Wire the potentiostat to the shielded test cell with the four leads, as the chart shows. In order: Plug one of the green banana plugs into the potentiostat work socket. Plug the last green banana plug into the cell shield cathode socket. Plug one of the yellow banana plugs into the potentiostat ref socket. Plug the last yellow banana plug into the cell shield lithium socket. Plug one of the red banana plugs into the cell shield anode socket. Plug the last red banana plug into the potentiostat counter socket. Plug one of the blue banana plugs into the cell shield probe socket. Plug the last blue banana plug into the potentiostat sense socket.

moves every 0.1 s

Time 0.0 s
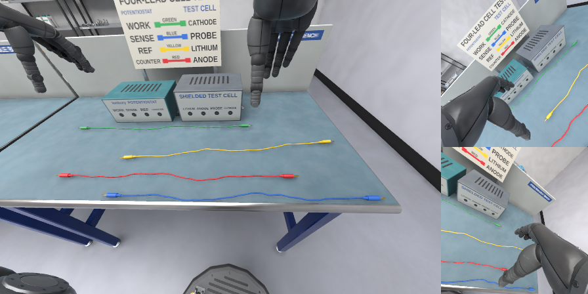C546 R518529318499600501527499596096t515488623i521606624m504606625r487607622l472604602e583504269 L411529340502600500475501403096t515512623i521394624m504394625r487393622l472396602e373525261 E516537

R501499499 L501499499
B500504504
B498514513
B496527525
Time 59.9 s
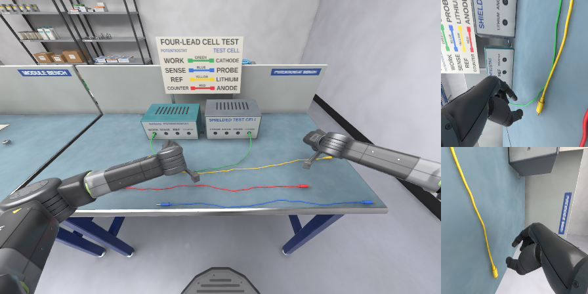C543 R612616373564572527463499593014t515526624i515567625m507543574r490540566l478539559e628559273 L445617355433572519475502403011t515472625i515435625m506456574r490460566l479461560e399584291 E500540

R526513495500514500500e498503503 L507511489500487501500
R526513496500514499500e497502505 L507511489500487500500
R525514495500513499500 L506511489500487500500
R524513495500512500500 L505511490500487500500
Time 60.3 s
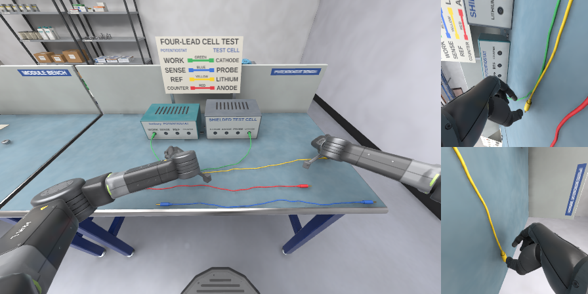C543 R623622371568572513482499598014t515526624i515567625m507543574r490540566l478539559e627560274 L448622350431572506494502400011t515472625i515435625m506456574r490460566l479461560e407589294 E500540

R515507496500508500500 L503507494500492500500
R505501498 L501502497
hold
hold
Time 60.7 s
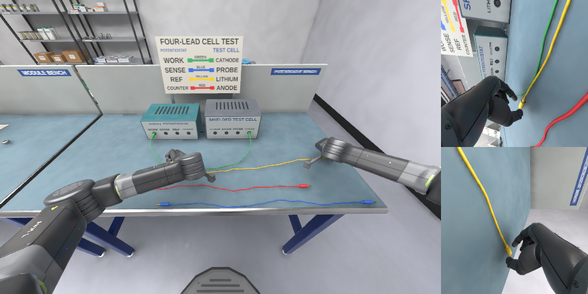C543 R627625370569572508489499599014t515526624i515567625m507543574r490540566l478539559e627561274 L449624349430572501501502400011t515472625i515435625m506456574r490460566l479461560e409591295 E500540

hold
hold
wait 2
R498498499 L498499500
R497498499
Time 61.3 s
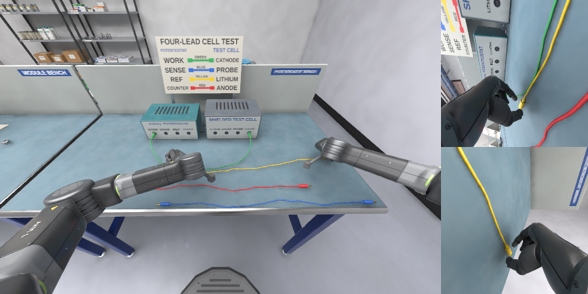C543 R627625370569572508489499599014t515526624i515567625m507543574r490540566l478539559e627561274 L449624349430572501501502400011t515472625i515435625m506456574r490460566l479461560e409591295 E500540

L498500499
L498500499
hold
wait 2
R499499500 L499501499
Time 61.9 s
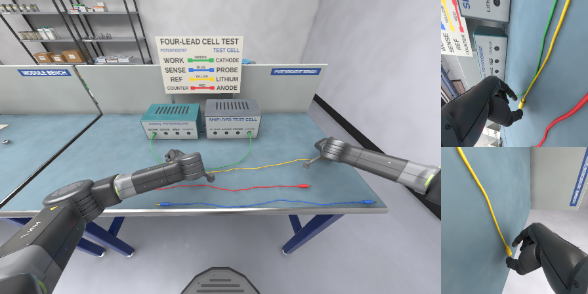C543 R627625370569572508489499599014t515526624i515567625m507543574r490540566l478539559e627561275 L448624349430572501501502400011t515472625i515435625m506456574r490460566l479461560e409591295 E500540

R499500501 L499502499
R499501501 L498503499
L498503499
R499500500 L498504499
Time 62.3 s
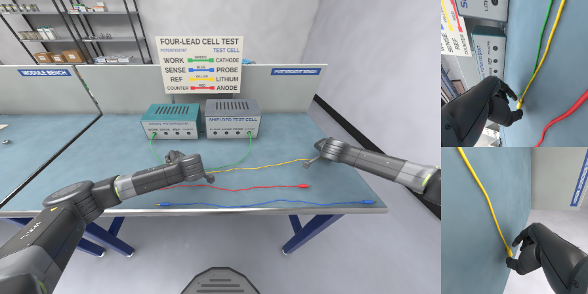C543 R627625370569572508489499599014t515526624i515567625m507543574r490540566l478539559e626562275 L448626349430572501501502400011t515472625i515435625m506456574r490460566l479461560e409592294 E500540

R499501499 L499503498
R499501499 L499502498
R499501499 L499502499e500498501
R499501499 L499502501
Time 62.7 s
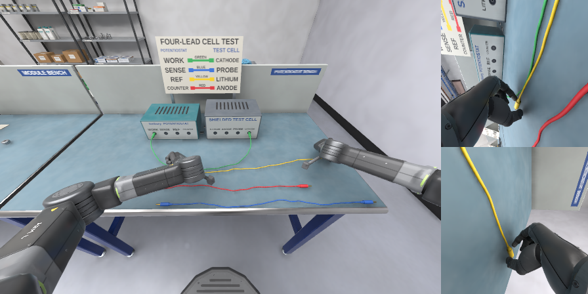C543 R627627370569572508489499599014t515526624i515567625m507543574r490540566l478539559e626562275 L448627349430572501501502400011t515472625i515435625m506456574r490460566l479461560e409592294 E500540

R500501499 L499502502
hold
hold
L499500499
Li500499500
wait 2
Rt500504500i500496500 L499500500t501494500i500504500
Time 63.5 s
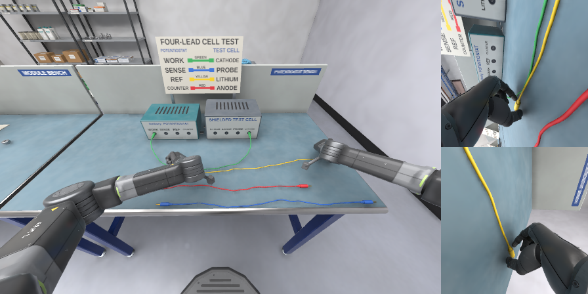C543 R627627371569572508489499599014t515526624i515567625m507543574r490540566l478539559e626563276 L448628349430572501501502400012t514472625i515435625m506456574r490460566l479461560e409592294 E500540

L499500501
Rt500504500i500496500 Lt500494500i500504500
Rt500503500i500496500 Lt501494500i501505500
Rt500503500i500495500 Lt501495500i501505500
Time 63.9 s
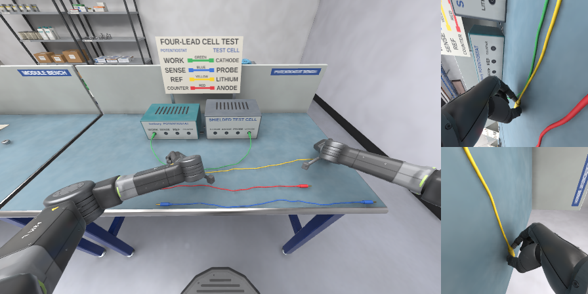C543 R627627371569572508489499599006t515531624i516562625m507543574r490540566l478539559e626563276 L448628350430572501501502400003t515465625i515439626m506456574r490460566l479461560e409592294 E500540

R498499499t499503500i500495500 Lt501494500i501506500
Rt500503500i501495500 Lt501495499i501505499
Rt500503500i501495500 Lt501486495i502515495m500500498r500500498l500500498
Rt500499500i500498499 Lt502477491i504523491m500500497r500500497
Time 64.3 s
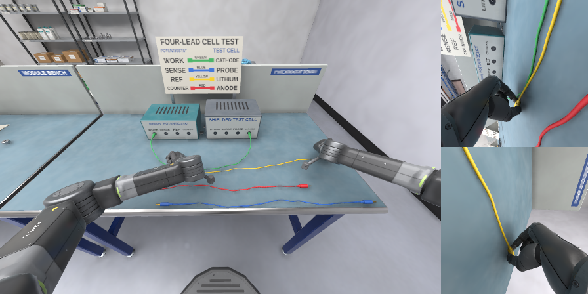C543 R627627371569572508489499599002t515533624i516558626m507543574r490540566l478539559e626563276 L448628350430572501501502400000t514463625i515441626m506456573r490460565l479461558e409592294 E500540

R499499499t501507498i502491497m500500499r500500499 Lt503475490i505525490m500500497r500500497l501500497
Rt502516494i503484493m500500497r500500497l501500497 Lm500500497r500500497
Rt501515495i502486495 Lm500500497r500500497l501499497
Rt501516495i502484494m500500497r500500497 Lm500500497r500500497
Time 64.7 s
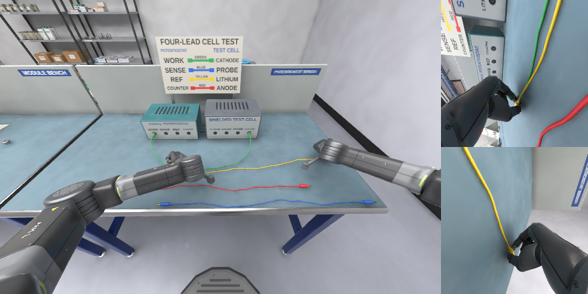C543 R627627371569572508489499599000t515535624i516557625m507543572r490540563l479539557e626563276 L448628350430572501501502400000t514462625i515441626m506456569r490460561l479460555e409592294 E500540

Rt501509498i501491497m500500497r500500497l501501498
Rt501508498i501492497m500500497l501501498 Lm500500497r500499497l500500498
Rm500500497r500500497l500500498
Rm500500497l500500498
Rm500500497r500501497l500500498 Lm500500497r500499498l500499498
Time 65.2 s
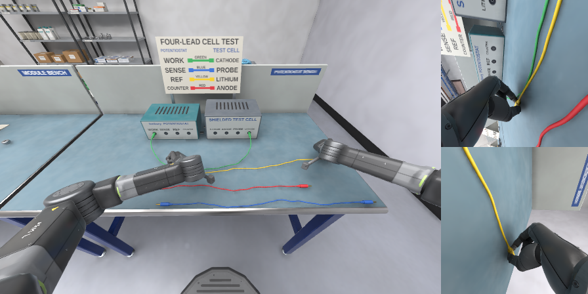C543 R627627371569572508489499599001t515534624i516557625m507544567r490540559l479540553e626563276 L448628350430572501501502400000t514462625i515441626m506456566r490459558l479460553e409592294 E500540

hold
R497493499500497500500t502508497m500500497r500501498l500501498 L499495499500502500500
R493483498500492500500 L500486499500505500500m500499498r499499499l500499499
R488477498501489500500 L501481499500507500500t503479492i504521492
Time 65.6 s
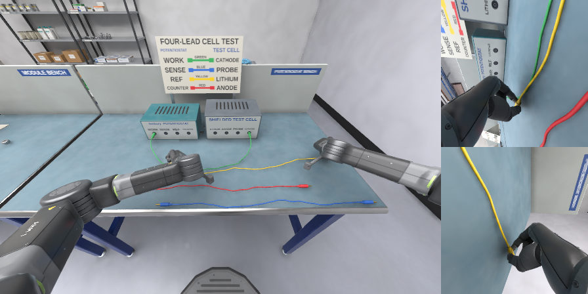C543 R625623370568572513482499598001t515534624i516557625m507544564r490541557l478541551e627561274 L448625350430571504496502400000t514463625i516442626m506455563r490458556l478459551e408591294 E500540

R484478498501488500500m500501499r499501499l500501499 L500484498500509500500t502485495i503515495r499498499
R480482499500488500500 L500489499500510500500t501488496i502513496
R477483500500488500500 L499491501500510500500t502488496r500499500
R473484501500488500500r500502499 L499492502500509500500
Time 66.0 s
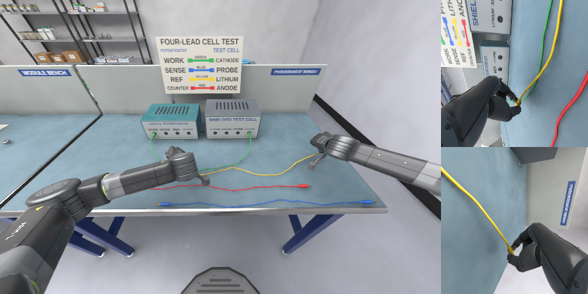C543 R616616371565572525465499594001t515534624i516557625m507545563r490542556l478542551e629559270 L449620351431571514482502402000t514463625i516441626m506455563r490457556l478458551e404588293 E500540

R471485501500488500500e501492499 L499492502500509499500
R469487501500488500500 L499492502500510499500
R467488502500487500500 L498492503500510500500
R466489502500487500500 L499492504500510500500
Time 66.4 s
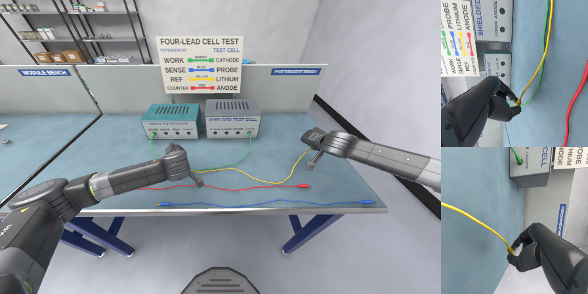C543 R603611372559572537448499586001t515534624i516557625m507545563r490543555l478542550e629556271 L449617352434572523469502405000t514463625i516441626m506455563r490457556l478458551e399585291 E500540

R466489501500488500500 L499493505500510500500
R466491500500488501500 L499494505500510500500
R466493501500488501500 L498494505500509499500e489490495
R468495501500488500500 L498494506500509499500
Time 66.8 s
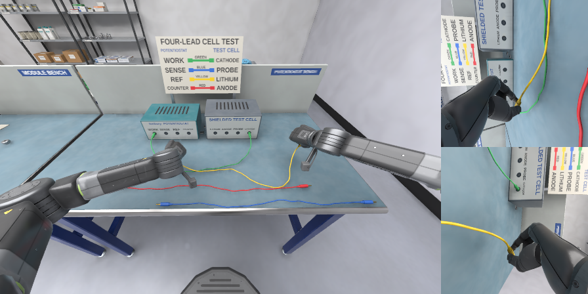C543 R589608373552572546434499575001t515534624i516557625m507545563r490543555l478542550e628556273 L449615355438572532456502410000t514463625i516441626m506455563r490457556l478458551e395582289 E500540

R469496500500488500500 L498495507500510500500
R469497500500489500500e494496510 L499495507500510500500
R470498500500491500500 L498495507500510500500
R469498500500491500500 L498496507501510500500
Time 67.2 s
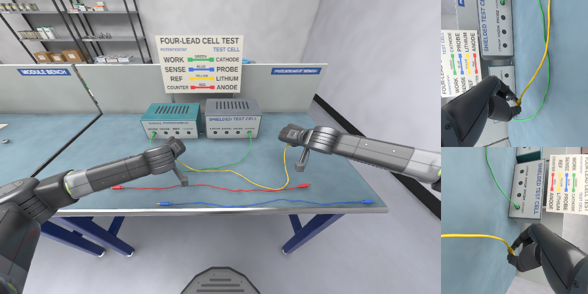C543 R576607374544572553423499564001t515534624i516557625m507545563r490543555l478542550e626554277 L449613359443572541443501418000t514463625i516441626m506455563r490457556l478458551e391579287 E500540

R470498499500491500500 L498496508501510499500
R469498499500491501500 L499497508500509499500
R469498499500491501500 L499496509500509500500
R469498500500491500500 L499497508500510500500
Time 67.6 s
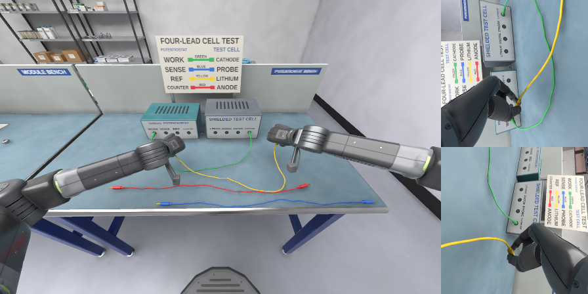C543 R563607374536572559416499554001t515534624i516557625m507545563r490543555l478542550e622554282 L449612363449572548432502427000t514463625i516441626m506455563r490457556l478458551e388577285 E500540

R469498500500491500500 L498497508500510500500
R469498501500491500500e489496513 L498498508500510500500
R469499501500491500500e486495515 L499498508500510500500
R469499501500491500500 L499498508500510499500
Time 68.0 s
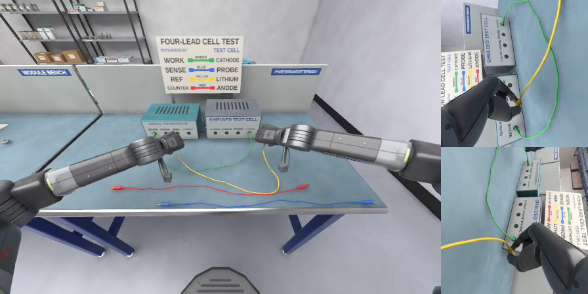C543 R549607375529572563409499542001t515534624i516557625m507545563r490543555l478542550e618553287 L448612367457572555422501437000t514463625i516441626m506455563r490457556l478458551e386575283 E500540

R470499500500491501500 L499499508500510499500
R471498500501491501500 L498500508501510500500
R470498500501491500500 L498499508501509500500
R469498501500490500500 L498500509500509500500
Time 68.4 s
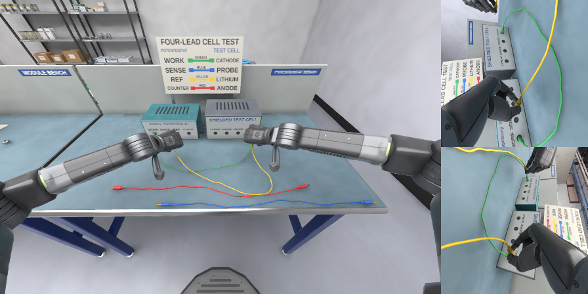C543 R536607375520572567404499530001t515534624i516557625m507545563r490543555l478542550e612553293 L448612371465571561414502449000t514463625i516441626m506455563r490457556l478458551e384573281 E500540

R471498503500491500500 L498501510500510500500
R472499504500492500500 L498501510500510500500
R473500503500493500500 L497501510500510500500
R473501504500493501500e480495514 L497501510500510500500
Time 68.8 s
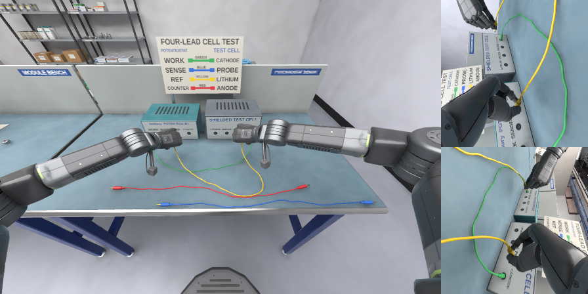C543 R524607377512572568402499518001t515534624i516557625m507545563r490543555l478542550e605552298 L447613376474572565408501462000t514463625i516441626m506455563r490457556l478458551e384571281 E500540

R473502506500494501500 L497502511500510500500
R474504509500495500500 L498502512500510500500
R474505511501495500500 L498502513500510500500
R474507512501495500500 L498503513500510500500e505491508
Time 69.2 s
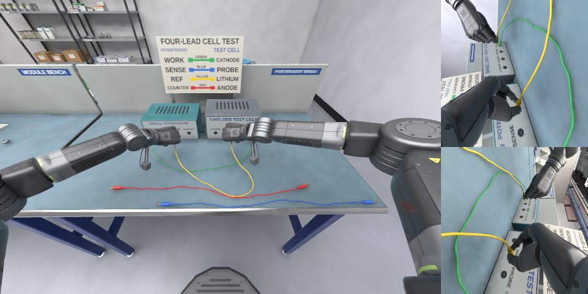C543 R512609382506572569401499511001t515534624i516557625m507545563r490543555l478542550e596550304 L446615381484572568403501475000t514463625i516441626m506455563r490457556l478458551e385567283 E500540

R475509513500495500500 L497503512500509500500
R475510514500495500500 L497503512500509500500
R475511514500495500500 L498504513500510500500
R476512514500495501500t501511497i502490497 L499505514500510500500
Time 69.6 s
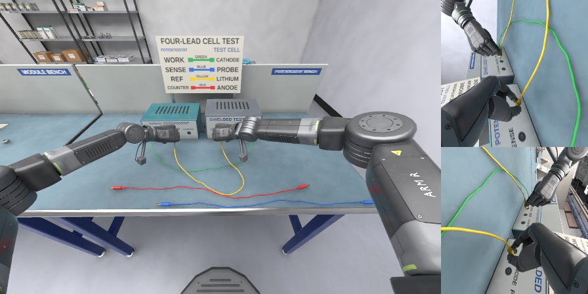C543 R501615388501573569400499503001t515534624i516557625m507545563r490543555l478542550e583550309 L445616387493572569401501489000t514463625i516441626m506455563r490457556l478458551e387567286 E500540

R477510517501495501500t500513496i502488496 L498505514500510500500
R482507513501496500500t501511497i502490497 L499503511501508500500
R491503506t500509498i501491497
Rt501508498
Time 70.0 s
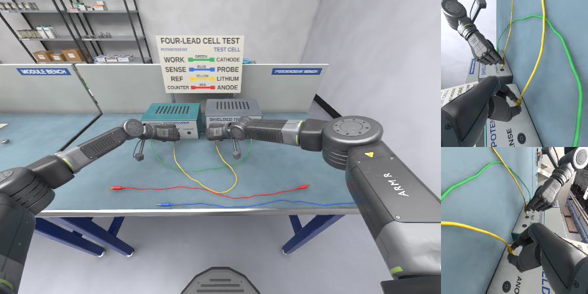C543 R495618393498572569400499499001t515535624i516557626m507545563r490543555l478542550e574554311 L445618391500572570400502498000t514463625i516441626m506455563r490457556l478458551e392572288 E500540

Ri501491497
Lt500488496
L501499499
hold
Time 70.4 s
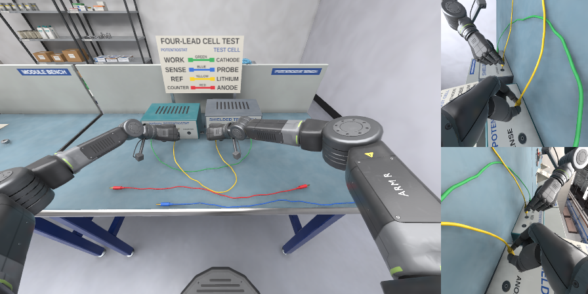C543 R495617393498572569400499499001t515534624i516557625m507545563r490543555l478542550e573554312 L445618391499572570400502497000t514463625i516441626m506455563r490457556l478458551e391572289 E500540

hold
hold
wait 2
R502499498 L502498499
R503499497
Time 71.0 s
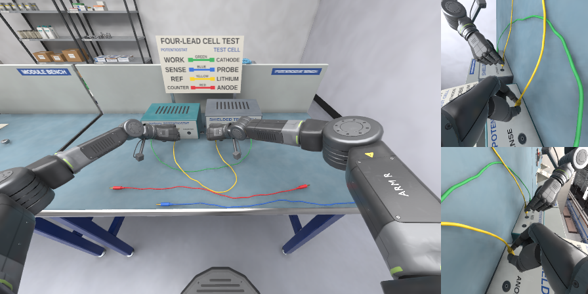C543 R495618393498572569400499499001t515534624i516557625m507545563r490543555l478542550e574554312 L445618391499571570400502497000t513463625i516441626m506455563r490457556l478458551e392572289 E500540

hold
L502498498
hold
hold
Lt502488496
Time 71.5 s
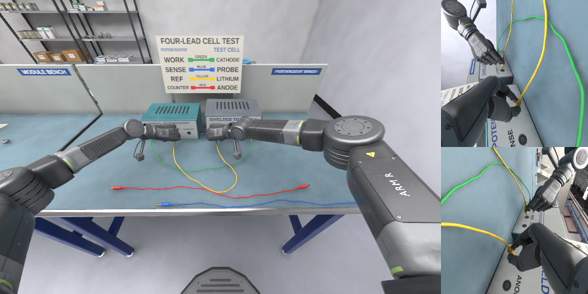C543 R495618392498572569400499499001t515534624i516557625m507545563r490543555l478542550e574554312 L445618391499571570400502497000t513463625i516441626m506455563r490457556l478458551e391572289 E500540

R500498499 L500498500
R499498500499501500500 L500497500499500500500
L500497500
R499498500499501500500 L500498501499499500500
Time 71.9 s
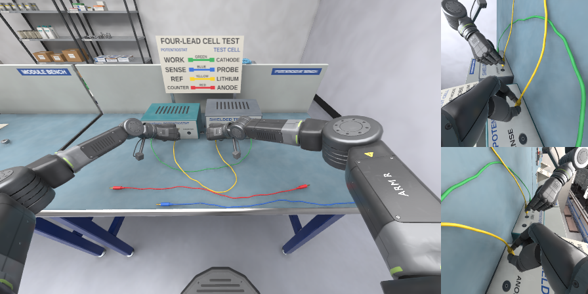C543 R495617393499573569400499500001t515534624i516557625m507545563r490543555l478542550e573554312 L445618391499572569400502497000t514463625i516441626m506455563r490457556l478458551e392572289 E500540

L501499501
R500498500499501501500 L501499501499499500500
R500499500 L501499501
R500499501 L500499502
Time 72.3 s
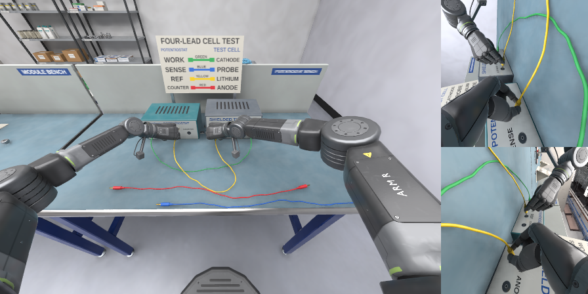C543 R494617393499574568400498501001t515534624i516557625m507545563r490543555l478542550e572555312 L445618392499573568400502496000t514463625i516441626m506455563r490457556l478458551e393572290 E500540

R501499501 L500499502
R501498502t502508497i501492497 L501499501
R501498502 L502498502
R501498502 L501498503
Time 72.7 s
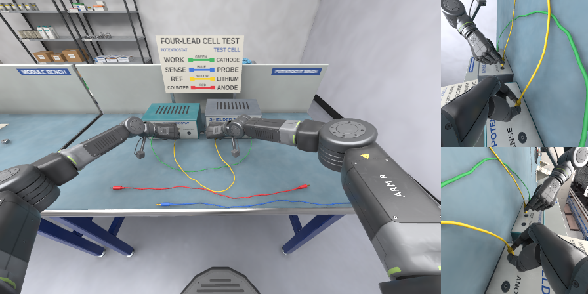C543 R494617395499574568400498501001t515534624i516557625m507545563r490543555l478542550e572556312 L445618393499573568400502496000t514463625i516441626m506455563r490457556l478458551e394572291 E500540

R501499502 L501498503
R500499502 L501498502
hold
L500498500
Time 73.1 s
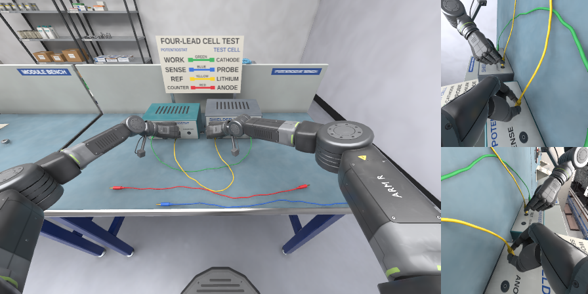C543 R494617396499574568400498501001t515534624i516557625m507545563r490543555l478542550e571558312 L445618395499573568400502496000t514463625i516441626m506455563r490457556l478458551e395572292 E500540

Lt502485495i503516494
Lt502483494i503518493
Lt502481493i503520492
Lt502483495i503517494
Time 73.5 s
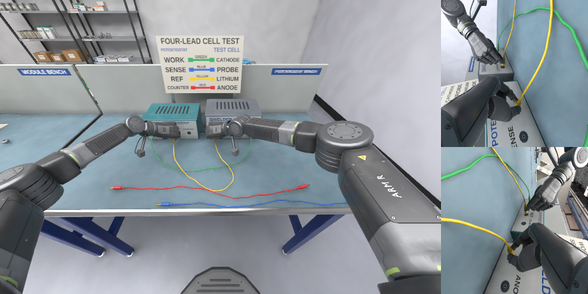C543 R494617396499574568400498501001t515534624i516557625m507545563r490543555l478542550e571558312 L445618395499573568400502496000t514463625i516442626m506455563r490457556l478458551e395572292 E500540

Lt503481494i504519493
Lt503479492i504521491
Lt502481493i502520492
Lt501488496i499513495
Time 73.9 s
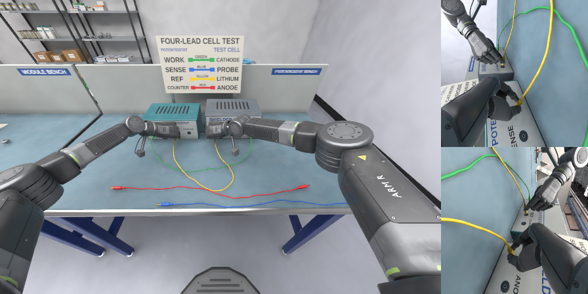C543 R494617396499574568400498501001t515534624i516557625m507545563r490543555l478542550e571558312 L445618395499573568400502496000t515462625i518442626m506455563r490457556l478458551e395572292 E500540

R502498499t502512497i502489496 Lt502485495i501516494
R502498500t502513496i502488495 L502498501t503483494i503517494
R502499501 L502498502
R501499501i502488496 L502497502t502482493i502519492
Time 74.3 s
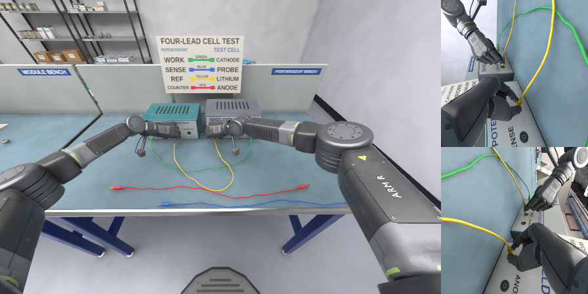C543 R494617396499574568400498501001t516535624i516557625m507545563r490543555l478542550e571558312 L445618395499573568400502496000t516463625i517441626m506455563r490457556l478458551e395572292 E500540

R502499502 L501498502t502479492i503522491
R502499502 L501498502t502476490i504525489
R502499502t501516495i503484494 L502499502t502473488i501528487
R502499503t501519493i503482492 L503499502t503470487i500530485
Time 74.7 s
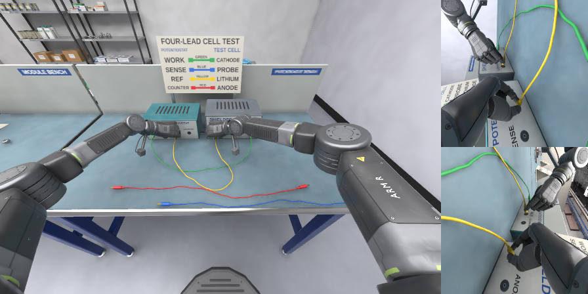C543 R495617397499574568400498501001t516535624i516557625m507545563r490543555l478542550e571559312 L445617396499573568400502496000t514462625i517442626m506455562r490457556l478458551e396572293 E500540

R502499503t502522492i504479491 L501499503t506468484i506532483
R502499503t503524490i505476489 L501499503
R502499503t503527488i505474487
R502499503t503528487i506473486 L501498502t505468485
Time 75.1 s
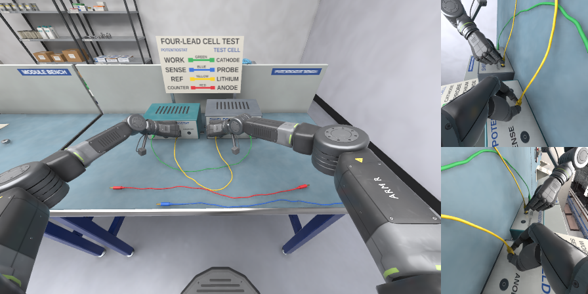C543 R495617398499574568400498501000t516536624i516556625m507545563r490543555l478542550e570560312 L445618397499573568400502496000t515462624i516442626m506455562r490457556l478458551e397572294 E500540

R502499503 L501498503
R502499503 L500498504
R502499504 L500498505
R502499505 L500498505
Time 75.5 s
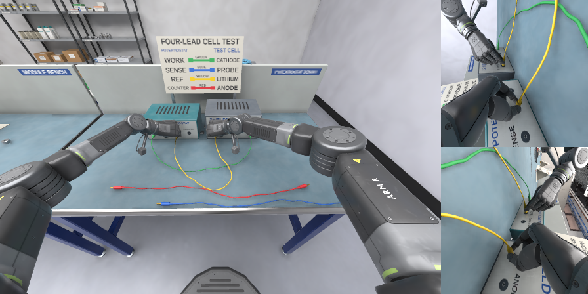C543 R494617399499574567400498500000t516536623i516556625m507545563r490543555l478542550e569561313 L445617398499573568400502496000t515462625i516443626m506455562r490457556l478458551e398573295 E500540

L500499505
R503499505 L500499506
R503499506 L500503503499500501500t504475487i505524487
Lt505476488i504523488
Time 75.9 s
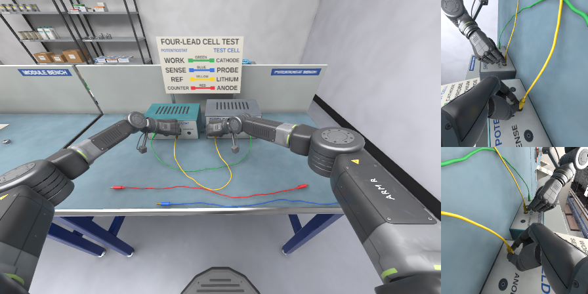C543 R494617400499574567400498500000t517536623i516556625m507545563r490543555l478542550e568562313 L445616399499573568400502496000t512455623i517449624m506455562r490457556l478458551e399572296 E500540

L499503501t502503502i499496502m500502509r500503508l501502507
Lt503501502i500500502m500502512r500503510l501503509
Lt503498500i500502499
Lt503495498i501506497m500500502r500500502l500500502
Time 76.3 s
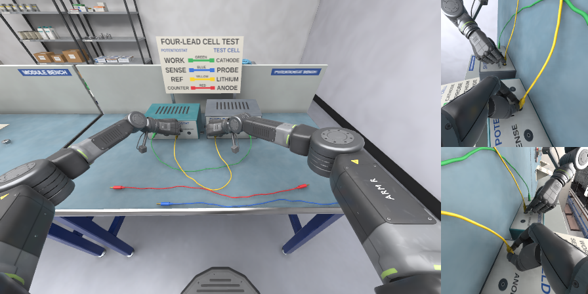C543 R494617400499574567400498500000t517536624i516556625m507545563r490543555l478542550e568562313 L445616400499573568400502496000t513457624i517445626m506457573r490460565l479461559e399572296 E500540

Lt503492498i501509497m500500498r500500499l500499499
Lr500500498l500499498
Rt500528487 Lm500500498
hold
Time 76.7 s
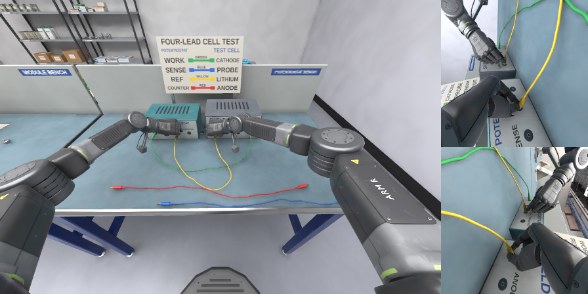C543 R494617400499574567400498500000t517536624i516556625m507545563r490543555l478542550e568562313 L445616400499573568400502496000t513456624i516446626m506457571r490460564l478460557e399572296 E500540

R503500504 Lt503498499i501505498m500499500
L499503499t503507500i500496499m500500502r500500501l500500501
R503499504 L499503498t502514500i499490499m500500503r500500502l500500502
L499503497t502516500i499489499m500500502
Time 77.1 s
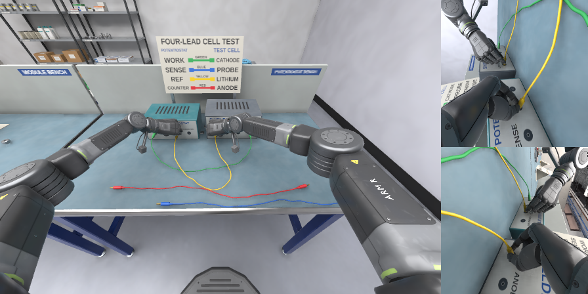C543 R494617400499574567400498500000t516536624i516556625m507545563r490543555l478542550e568562313 L445617399499573568400502496000t514462624i516442625m506457573r490460564l478460558e398572295 E500540

R503499504 L500501497t502513500i499490500m500500502r500500502
R504499504 L501499497t500505500i499496500m500500501l501501501
hold
R503499505 L501499498t500499500
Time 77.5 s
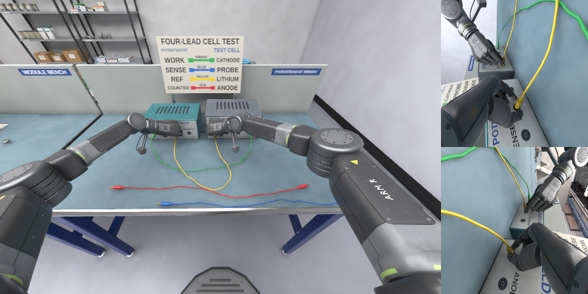C543 R495617400499574567400498500000t516536623i516556625m507545563r490543555l478542550e568562313 L445617398498573568400501496013t515473624i515434625m506456574r490460566l479461560e398573295 E500540

Lt500499500
hold
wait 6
L502500500
hold
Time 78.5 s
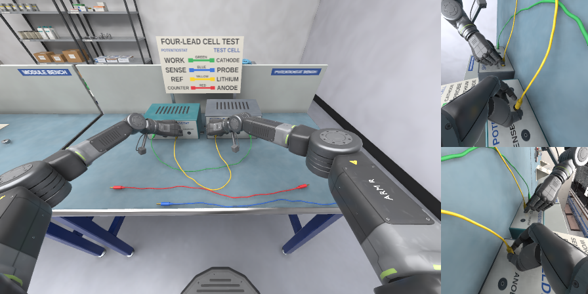C543 R494617401499574567400498500000t516536624i516556625m507545563r490543555l478542550e568563313 L445617398498573568400502496012t515473624i515434625m506456574r490460566l479461560e398573295 E500540

hold
L500499500
Le500496501
Rt499527487i505473486
hold
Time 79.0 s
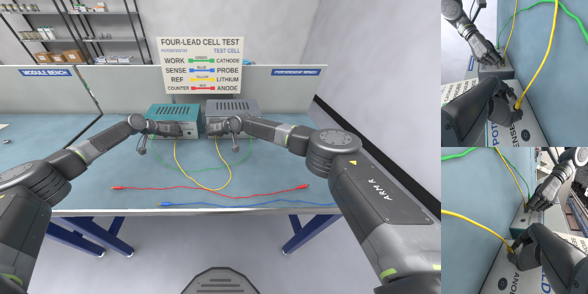C543 R494617401499574567400498500000t516536624i516556625m507545563r490543555l478542550e568563313 L445618398498573568400501496012t515473624i515434625m506456574r490460566l479461560e398572295 E500540

R503499504501501500500t499524490i505476489
R503499502t498521491i503478490 L502501500
R502499500t498520492i503480491 L502502499
R502499498t498518493i503481492e501493501 L502503498
